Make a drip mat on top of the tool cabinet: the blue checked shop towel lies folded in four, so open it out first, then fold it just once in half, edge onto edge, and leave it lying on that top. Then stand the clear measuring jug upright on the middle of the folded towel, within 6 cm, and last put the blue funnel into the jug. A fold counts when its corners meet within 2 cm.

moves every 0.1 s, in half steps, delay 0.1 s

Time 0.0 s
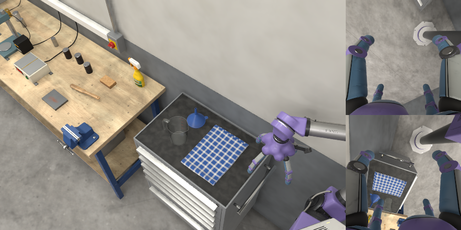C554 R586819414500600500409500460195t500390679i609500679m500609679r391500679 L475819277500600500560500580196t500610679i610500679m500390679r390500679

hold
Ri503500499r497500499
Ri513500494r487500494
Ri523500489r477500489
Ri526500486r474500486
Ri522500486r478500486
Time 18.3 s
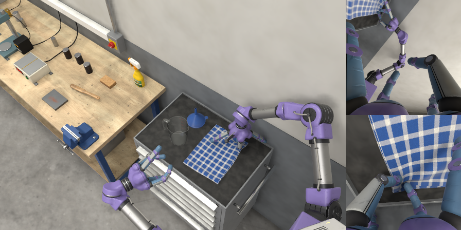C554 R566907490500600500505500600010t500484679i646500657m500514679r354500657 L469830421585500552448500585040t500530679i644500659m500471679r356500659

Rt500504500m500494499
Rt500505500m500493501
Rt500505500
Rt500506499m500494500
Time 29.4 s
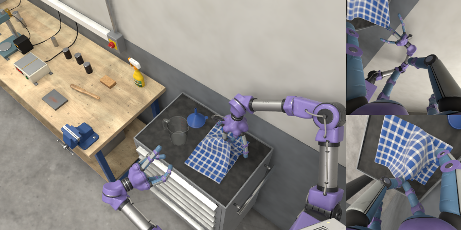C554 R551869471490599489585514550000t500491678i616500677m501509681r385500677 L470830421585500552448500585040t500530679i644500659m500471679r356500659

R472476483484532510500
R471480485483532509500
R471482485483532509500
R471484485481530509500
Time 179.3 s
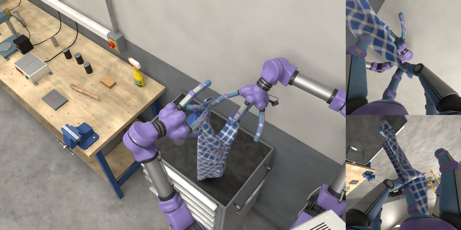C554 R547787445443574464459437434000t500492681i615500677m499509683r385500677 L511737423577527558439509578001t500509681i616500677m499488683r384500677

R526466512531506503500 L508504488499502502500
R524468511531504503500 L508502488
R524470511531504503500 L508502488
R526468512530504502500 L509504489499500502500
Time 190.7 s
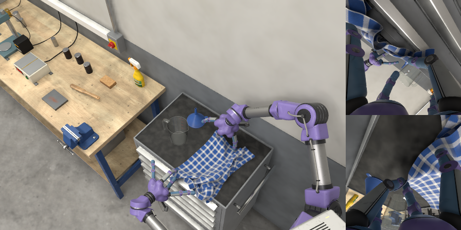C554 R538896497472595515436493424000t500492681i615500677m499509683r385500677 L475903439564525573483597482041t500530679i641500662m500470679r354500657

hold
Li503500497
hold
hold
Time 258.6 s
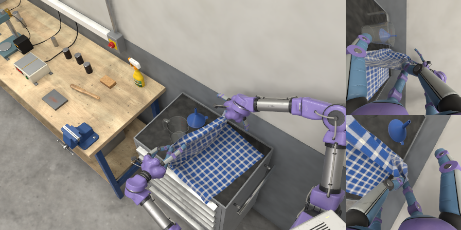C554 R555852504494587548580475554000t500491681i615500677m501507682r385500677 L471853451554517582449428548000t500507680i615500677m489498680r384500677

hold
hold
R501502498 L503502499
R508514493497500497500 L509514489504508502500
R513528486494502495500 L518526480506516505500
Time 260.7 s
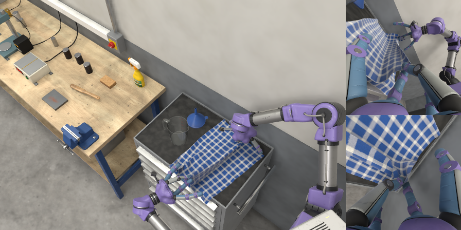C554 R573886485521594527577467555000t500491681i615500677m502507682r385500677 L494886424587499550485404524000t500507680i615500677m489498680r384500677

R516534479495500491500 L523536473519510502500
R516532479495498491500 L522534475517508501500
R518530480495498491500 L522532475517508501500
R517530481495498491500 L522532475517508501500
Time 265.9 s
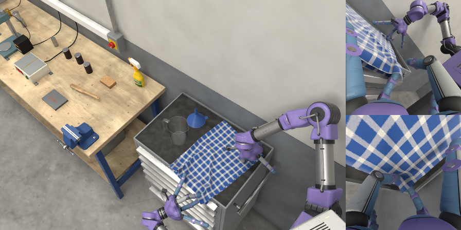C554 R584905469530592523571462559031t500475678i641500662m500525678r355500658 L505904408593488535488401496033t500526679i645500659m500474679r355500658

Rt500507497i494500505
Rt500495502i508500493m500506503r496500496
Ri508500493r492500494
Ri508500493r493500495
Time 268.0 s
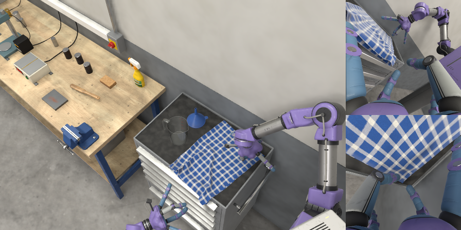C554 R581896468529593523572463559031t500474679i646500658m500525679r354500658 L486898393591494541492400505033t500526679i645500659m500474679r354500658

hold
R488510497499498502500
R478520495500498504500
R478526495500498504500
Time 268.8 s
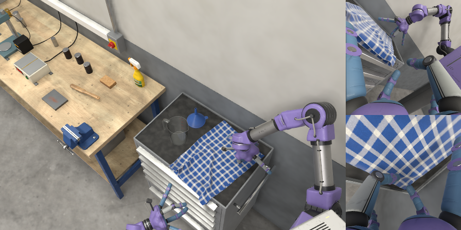C554 R577902467527593523572464560031t500474679i646500658m500525679r354500658 L487898393591494541491400505033t500526679i645500659m500474679r354500658

hold
R500500500
hold
Rm500501500
hold
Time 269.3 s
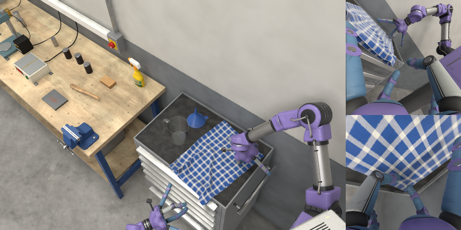C554 R577904466528593523572464559031t500474679i646500658m500525679r354500658 L487898393591494541491400505033t500526679i645500659m500474679r354500658

R500502500
hold
R502502501
R502502501
hold
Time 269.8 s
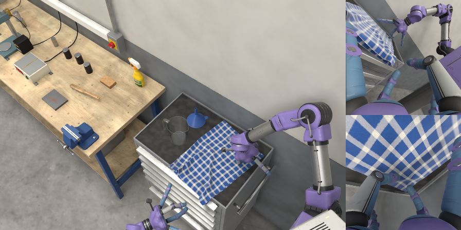C554 R577905466528593523572464559032t500474679i646500658m500526679r354500658 L487898393591494541491400505033t500526679i645500659m500474679r354500658

R504502506
R508502510
R513500515
R514498517
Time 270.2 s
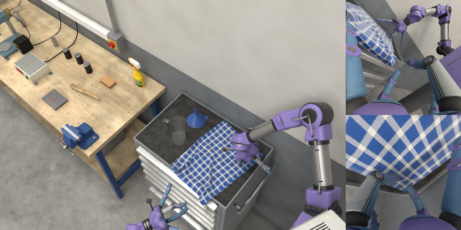C554 R578905468528593523572464559032t500474679i646500658m500526679r354500658 L487898393591494541491400505033t500526679i645500659m500474679r354500658

R516498518
R516498518
R516498518
R518500519
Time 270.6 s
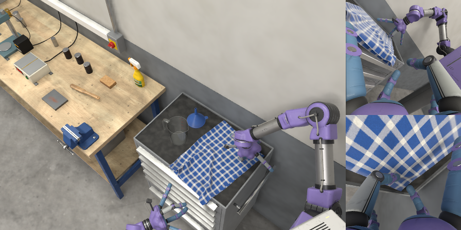C554 R582905472528593523572464559032t500474679i646500658m500526679r354500658 L487898393591494541491400505033t500526679i645500659m500474679r354500658

R517504521
R517504521
R513502515
R511500509
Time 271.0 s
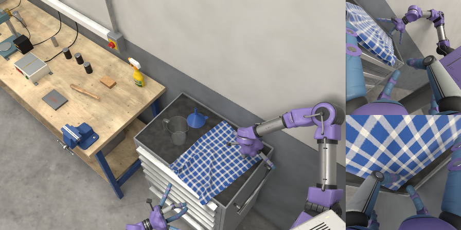C554 R585905476528593523572464559032t500474679i646500658m500526679r354500658 L487898393591494541491400505033t500526679i645500659m500474679r354500658

hold
R506504505
R505504502 L505500504
hold
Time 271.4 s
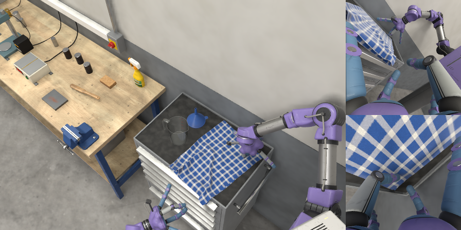C554 R585905477528593523572463559032t500474679i646500658m500526679r354500658 L486898392591494541491401504033t500526679i645500659m500474679r354500658

hold
R496498494499500502500 L505498502
R487494485
R503502503 L503500503
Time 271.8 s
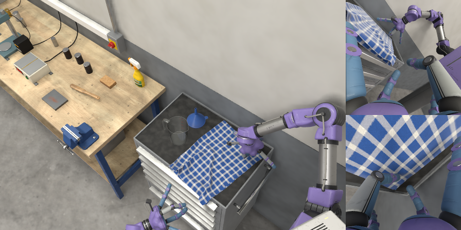C554 R585905476529593523572463559032t500474679i646500658m500526679r354500658 L486898393591494541491400504033t500526679i645500659m500474679r354500658

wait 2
R505504502
hold
R502502501
R498502495
R493500492
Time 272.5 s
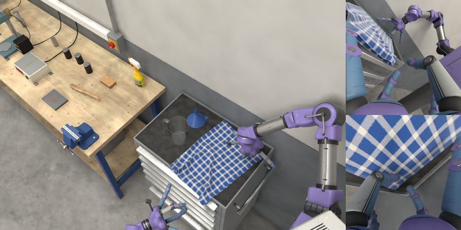C554 R585905476528593523572464559032t500474679i646500658m500526679r354500658 L486898393591494541491400505033t500526679i645500659m500474679r354500658

R489502486
R489502486500500500500 L504500502
R504496506501498498500
R506484507502494495500
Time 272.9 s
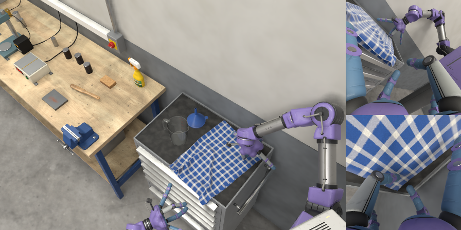C554 R585905475528593523572464559032t500474679i646500658m500526679r354500658 L487898393591494540491400505033t500526679i645500659m500474679r354500658

R494480493502490495500 L503498503
R478478475502492495500
R477484472501496498500 L500500500
R479494469499500502500
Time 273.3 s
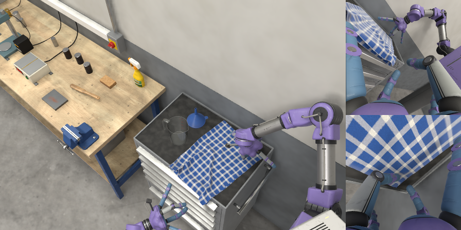C554 R583901473530592526568460562032t500474679i646500658m500526679r354500658 L486898393591494541491400505033t500526679i645500659m500474679r354500658

R480498471498502504500 L498500499
R490500484
L500500500
R500500500
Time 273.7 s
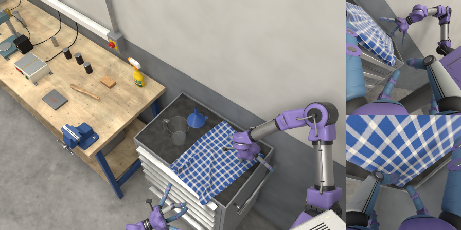C554 R579900468529592526568461562032t500474679i646500658m500526679r354500658 L486898393591494541491400505033t500526679i645500659m500474679r354500658

hold
hold
R491508496498502504500
R483516494498506505500
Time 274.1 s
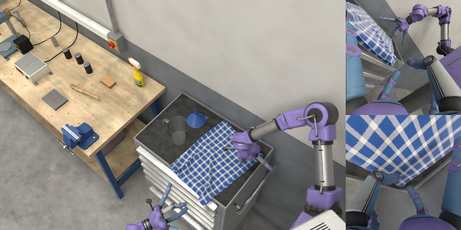C554 R579900468529592526568461562032t500474679i646500658m500526679r354500658 L487898393591494541491400505033t500526679i645500659m500474679r354500658

R479518493498506504500
R481516494498506504500
R489510495
R496504500499502502500 L500500500
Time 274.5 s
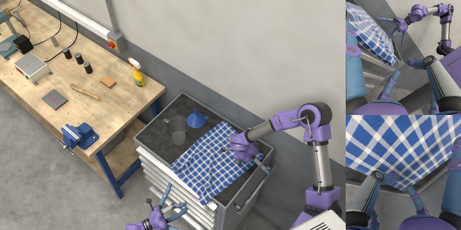C554 R575904467527593523572464560032t500474679i646500658m500526679r354500658 L487898393591494541491400505033t500526679i645500659m500474679r354500658

R500500500
hold
hold
R500502500
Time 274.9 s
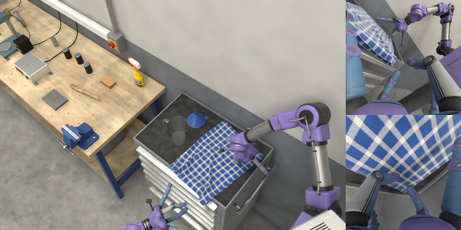C554 R575904466527594523573465559032t500474679i646500658m500526679r354500658 L487898393591494541491400505033t500526679i645500659m500474679r354500658

R500506500
R500508500
R500508500
R498506499
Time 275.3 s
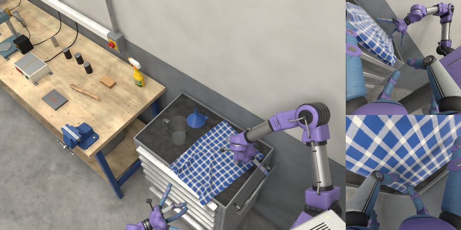C554 R575905466527594522573465559032t500474679i646500658m500526679r354500658 L487898393591494541491400505033t500526679i645500659m500474679r354500658

R500506500
R500506500
R500508500t500498501
hold
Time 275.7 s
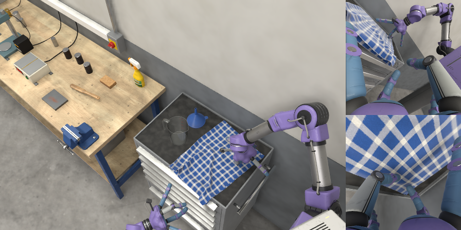C554 R575906466527594523573465559031t500476678i646500658m500526679r354500658 L487898393591494541491400505033t500526679i645500659m500474679r354500658

R500500500t500496502
R502498501
Rt500495502
Rt500495502
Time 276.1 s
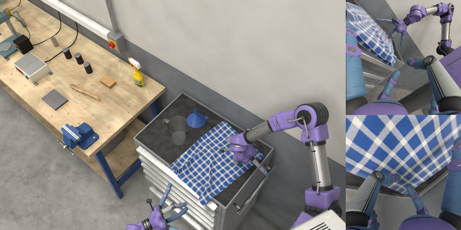C554 R575906466527594523573465559031t500475678i646500658m500526679r354500658 L487898393591494541491400505033t500526679i645500659m500474679r354500658

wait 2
Rt500496502
hold
R500504500t500495503
R500506500
hold
R502506501t500494503
R505504504502500496500t500493503
R507504508502498495500
R510506511504498495500t500493503
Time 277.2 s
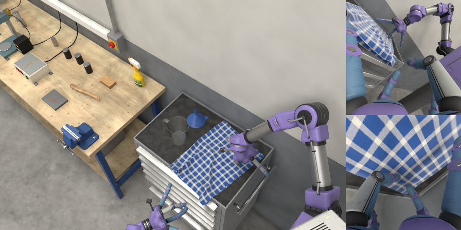C554 R575906467527594523573465559032t500475679i646500658m500526679r354500658 L487898393591494541491400505033t500526679i645500659m500474679r354500658

R510506511504498495500
hold
hold
hold
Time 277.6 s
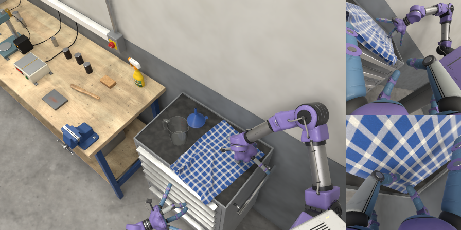C554 R576906468529592525571462559032t500474679i646500658m500526679r354500658 L487898393591494541491400505033t500526679i645500659m500474679r354500658

hold
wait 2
R506506505502500495500t500493502
R510504511505498494500
R513504515506496492500
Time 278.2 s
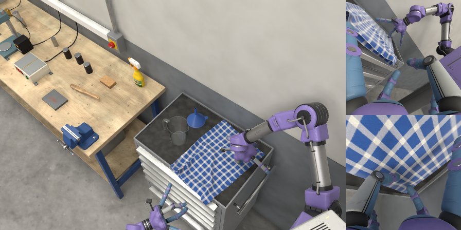C554 R576906469530592526571461559033t500474679i646500658m500526679r354500658 L487898393591494541491400505033t500526679i645500659m500474679r354500658

R516504518506496492500t500494503
R516506518507498490500
R516506518507498490500t500495503
R516504518509496491500
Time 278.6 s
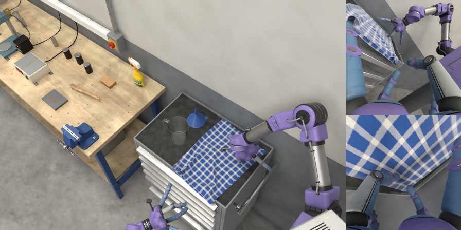C554 R579905472533589530567455559033t500473679i646500658m500526679r354500658 L487898393591494541491400505033t500526679i645500659m500474679r354500658

R516504518509496491500
R515504516506498492500
R511504514505498494500
hold
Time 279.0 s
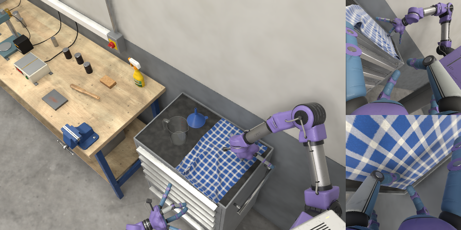C554 R582905476538586535563449558033t500473679i646500658m500526679r354500658 L486898393591494541491400505033t500526679i645500659m500474679r354500658

R505506504502500496500
Rt500495502
hold
hold
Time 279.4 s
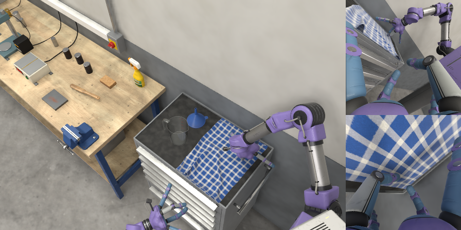C554 R583905477539585536562447558033t500474679i646500658m500526679r354500658 L486898393591494541491400505033t500526679i645500659m500474679r354500658

R502486501497504501500
R497466501496510505500
R485456500493508510500t500498501
R469454497489504515500t500504498
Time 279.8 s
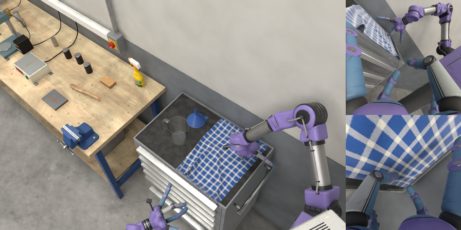C554 R583902477539586533565449557038t500469681i646500658m500526679r354500658 L487898393591494541491400505033t500526679i645500659m500474679r354500658

R456452495485500519500t500505498
R447448496484498526500
R443448494485494528500
R442450493485492528500
